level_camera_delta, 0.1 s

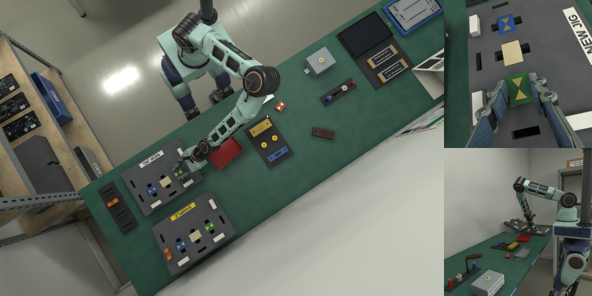R -205 1250 30, -56 74 -37, -54 1 84, 35. Base. Camera 2123, 0 99 12, 100 0 0

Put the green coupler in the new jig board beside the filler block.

R500505500500500500489 B500500500
